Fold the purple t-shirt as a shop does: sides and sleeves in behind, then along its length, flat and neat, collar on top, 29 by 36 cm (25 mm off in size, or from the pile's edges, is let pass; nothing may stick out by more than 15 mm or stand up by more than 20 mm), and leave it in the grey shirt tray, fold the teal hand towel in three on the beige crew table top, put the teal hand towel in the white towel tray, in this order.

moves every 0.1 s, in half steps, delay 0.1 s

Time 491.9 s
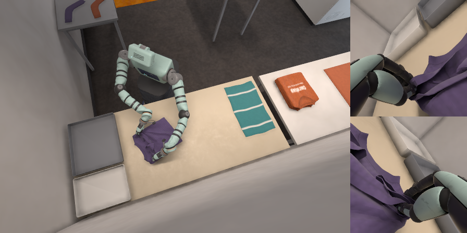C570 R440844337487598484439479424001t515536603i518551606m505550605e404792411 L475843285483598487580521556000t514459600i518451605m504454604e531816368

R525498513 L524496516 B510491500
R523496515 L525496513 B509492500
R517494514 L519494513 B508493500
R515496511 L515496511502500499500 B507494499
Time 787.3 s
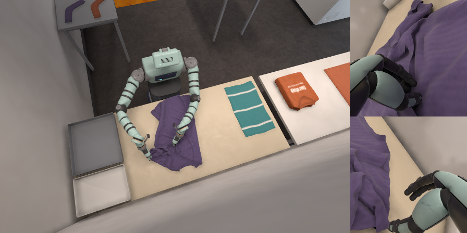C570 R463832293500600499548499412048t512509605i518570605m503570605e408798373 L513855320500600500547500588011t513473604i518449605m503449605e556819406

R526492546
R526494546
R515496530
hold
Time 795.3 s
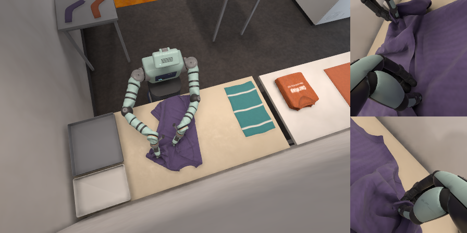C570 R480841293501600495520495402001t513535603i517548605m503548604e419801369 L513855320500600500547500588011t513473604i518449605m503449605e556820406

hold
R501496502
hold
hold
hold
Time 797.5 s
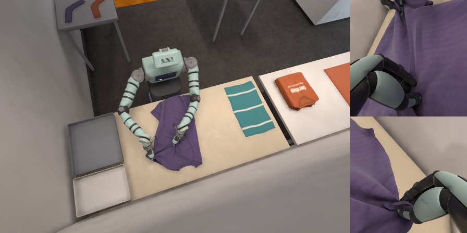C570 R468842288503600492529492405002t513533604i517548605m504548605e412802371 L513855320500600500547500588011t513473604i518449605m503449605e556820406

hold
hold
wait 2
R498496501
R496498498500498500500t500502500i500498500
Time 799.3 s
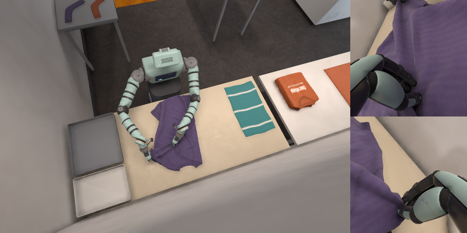C570 R462843285503600492533491406001t513533604i517546605m504548604e411803372 L513855320500600500547500588011t513473604i518449605m503449605e556820406

R493498498
R496496498500498500500
R497496500
hold
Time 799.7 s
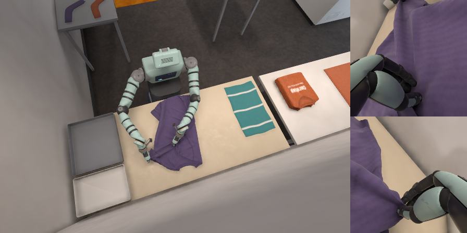C570 R461843284503600492534491407001t514533604i517546605m504548604e411803372 L513855320500600500547500588011t513473604i518449605m503449605e556820406

hold
hold
R498506504t500506498i500497499m500498500
R495516504501498502500t500512495i500493497m500496499
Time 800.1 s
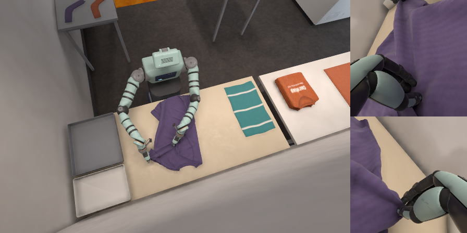C570 R461844284503600492534491407001t514533604i517546605m504547604e411804372 L513855320500600500547500588011t513473604i518449605m503449605e556820406

R494518502t501518492i499489495m500494498
R495518504503498500500i499489495
R495516504
R494514502503498500500
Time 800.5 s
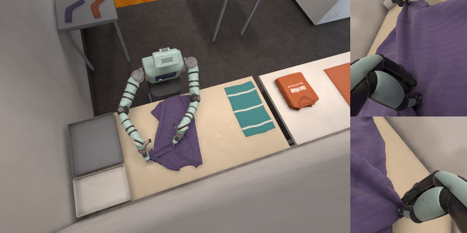C570 R459849285503600494536493407000t514534604i517546605m504545604e411806372 L513855320500600500547500588011t513473604i518449605m503449605e556820406

R494512502
R495508504503500503500m500495498
R494504502503498503500
R496502501
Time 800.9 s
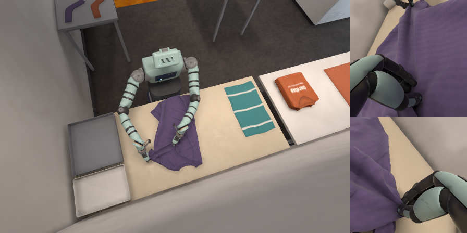C570 R458851285502600496538496407000t514534604i517546605m504545604e411807372 L513855320500600500547500588011t513473604i518449605m503449605e556820406

R496500501503500500500t501512495i500492497m500498499
R496498501t500502499i500499499m500502500
R496498501t499490501i500509501m500510501
R496498501501500502500t499494501i500504501m500504501
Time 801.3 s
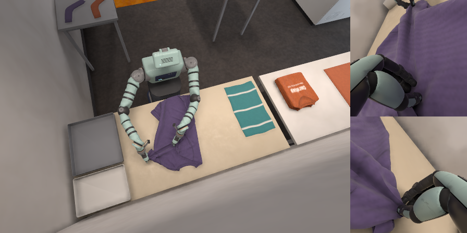C570 R457852285501600497538497407003t514533604i517548605m504548605e412807372 L513855320500600500547500588011t513473604i518449605m503449605e556820406

R497498500t498489501i500509501m500508501 L503502503t499502501i500498500m500498501
R498496501t499496500i500502500m500502500 Lt499503501i500497500m500497501
R498496501t500493500i500507500m500507500 L504498505t499507500i500492500m500492500
R498496501501500502500t500499500i500501500m500501500 L504494505t499504500i500496500m500496500
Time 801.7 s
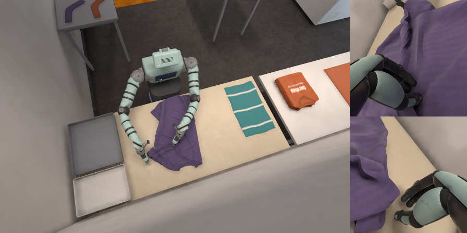C570 R455852284501600498538498407021t513523605i518556606m504556605e412807372 L513855320500600500547500588018t513476604i518445605m503445605e556819406

R498496501t500494500i500506500m500506500 L503492503t500509500i500491500m500491500
R497496503t500498500i500501500m500501500 L501488504t500506500i500495500m500496500
R495496504503500500500t500493500i500507500m500507500 L500484506t500508500i500493500m500494500
R497494505t500489500i500510500m500511500 L501480504t500503500i500498500m500498500
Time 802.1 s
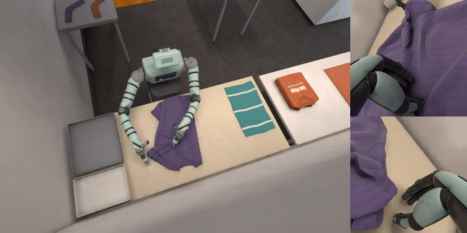C570 R455852284500600500538500407027t512519605i518559606m504559606e413807372 L513853320500600500547500588031t513482604i518439605m503439605e556819406

R498484504500498500500t500485500i500515500m500515500 L504476505500498500500t500504500i500497500m500496500
R497474503500496500500t500486500i500513500m500513500 L504470505500496500500i500498500
R497462503500496500500 L504460505500494500500t500503500i500497500m500497500
R495452504498496501500 L505452506t500503500i500497500m500498500
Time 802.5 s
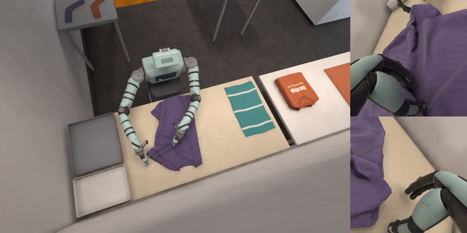C570 R454846283500600500540500408060t512503605i518576606m504576606e412804371 L514845320500600500544500590039t512486604i518435605m503435605e557816405

R497450505498496501500 L508452506500496500500t500503500i500497500m500497500
R498454507500496500500i500502500 L509456508500494500500
R499464508500496500500i500500499 L513462510500490500500t500502500i500498500m500498500
R499472511500496500500t500501500i500499500 L517468514500486500500t500502500i500498500m500498500
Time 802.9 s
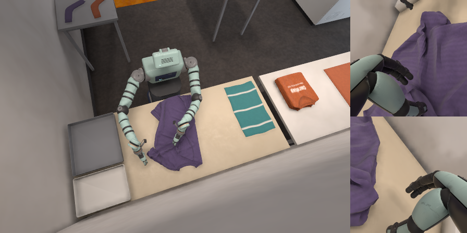C570 R453837284500600500543500410062t512502605i518576605m504576606e411801372 L516837321500600500538500592044t512489604i518432605m503432605e559813405

R502474517500496500500t500504500m500498499 L524470519500484500500
R501474523t500501500m500499500e489486502 L531472526500484500500t500502500i500498500m500498500
R501476526500498500500t500504500i500496500m500499500 L539472533500484500500
R502478530502496499500t501500500i500499500 L545474538500484500500t500502500
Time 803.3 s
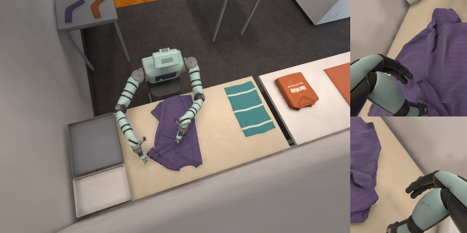C570 R453833289500600499545499411057t513505605i518574606m504575605e406798373 L523831327500600499526501596048t512491604i518430605m503430605e566814407

R501480536t500499500 L552476542500484500500i500499500
R501482538500498500500t500499500 L557478546503484500500i500499500m500499500
R503484540500496500500 L563480552503484500500
R502486543t500499500i500501500 L568482555502484499500t501502500i500498500m500498500
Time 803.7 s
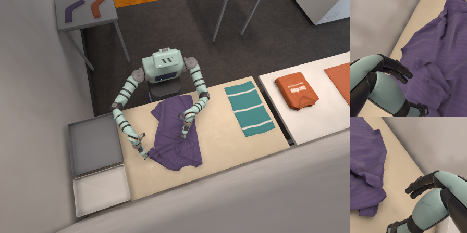C570 R453830296500600499547499412058t513504605i518574606m504575605e400796376 L534827336500600499516501599050t512492604i518429605m503430605e579816412

R503490547502496499500t500504500i500498500m500498500 L573484558500484500500
R505492546t500501500i500499500m500499500 L569486556501484502500
R503494529501498502500t500505500i500497500m500498500 L542492537503490500500
R501498510t500499500i500501500m500501500 L516496513
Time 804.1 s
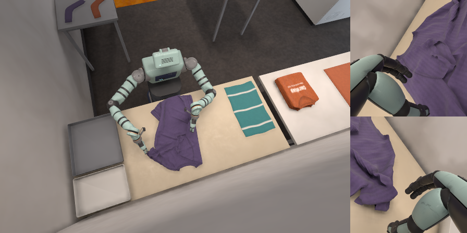C570 R454829304500600499549500413053t513507605i518573606m504573605e394794380 L548825346500600499505501600053t513494604i518428605m503428605e591817419

Rm500501500
hold
R501496502500502500500t500500499i500499500m500499500
R503504500499510498500t500505500i500498500m500498500
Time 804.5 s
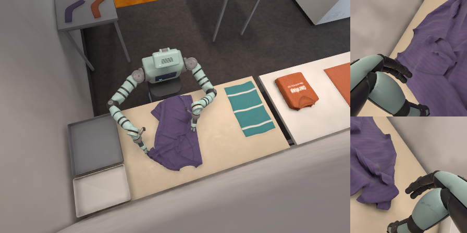C570 R453829304500600500548500412056t513505605i518574606m504574605e394795380 L548825346500600500505500600053t513494604i518428605m503428605e591817419

R503514495499520498500t500501500i500500499
R503520492500526500500t500503500i500500499
R503522492500526500500t500508500i500496500m500497500
R503520492500526500500t500501500i500498500m500499500
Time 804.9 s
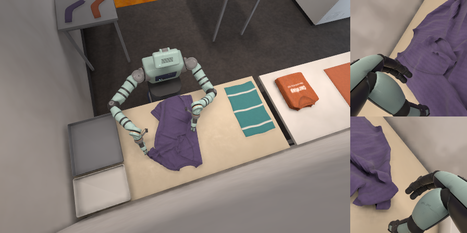C570 R454835301501600500530500404047t513511605i518571605m504571605e396796378 L548825346500600500505500600053t513494604i518428605m503428605e591817419

R503520492498526501500t500506499i500494500m500497499
R502520493498524501500t500498500i500498500m500498500
R503520492500524500500t500503500i500497500
R503520492500526500500t500509499i500494500m500496500
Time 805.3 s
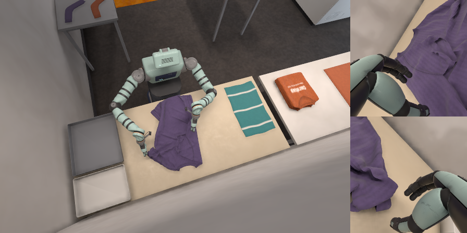C570 R455839299500600500513500401044t513512604i518568605m504569605e399798376 L548825346500600500505500600053t513494604i518428605m503428605e591817419

R503520492498526501500t500501500i500497500
R503520492498526501500t500504500i500497500
R505518493500522500500t500496500i500501500
R502508499500514500500t500497500
